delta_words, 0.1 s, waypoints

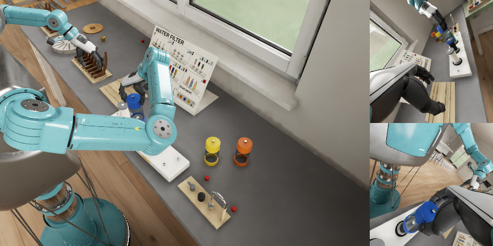R -196 702 779, -1 100 -3, -94 0 34, 49, tips 15 13 124, 24 78 126, 7 78 126. L -418 714 1026, 0 100 0, -98 0 18, 62, tips 15 -8 125, 24 -85 126, 6 -85 126. Base. Camera 948, 0 73 68, 100 0 0

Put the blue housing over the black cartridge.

R down 11 away 1 tipaway 0 close 14t502527495i498485498m500487497 L open 1t500500500i500499500m500500500 B500500500
